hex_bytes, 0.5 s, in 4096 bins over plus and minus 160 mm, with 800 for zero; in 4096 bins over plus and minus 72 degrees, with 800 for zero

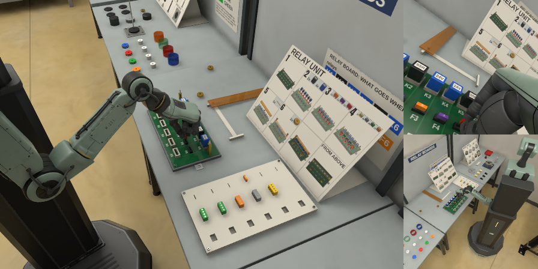R -54 726 736, 3 100 0, 97 -3 22, 0, tips 20 42 149, 23 61 150, 8 54 76, -13 51 68. Base. Camera 784, 0 71 71, 100 1 0

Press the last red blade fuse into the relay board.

7F07FD89E8187F77FFFF1800800800800800800800800800800800800800800800
